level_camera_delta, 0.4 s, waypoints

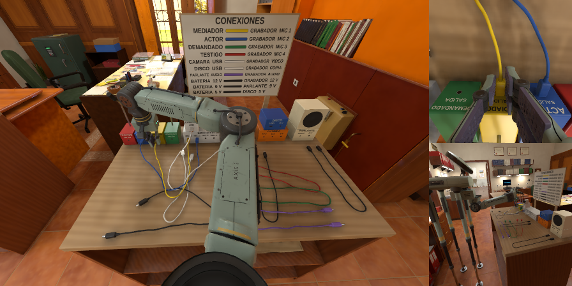R -270 456 534, -1 98 21, -100 1 -6, 14. Base. Head 0 41. Camera 504, 0 66 75, 100 0 0

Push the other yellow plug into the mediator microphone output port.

R500499504500500500495 B500500500
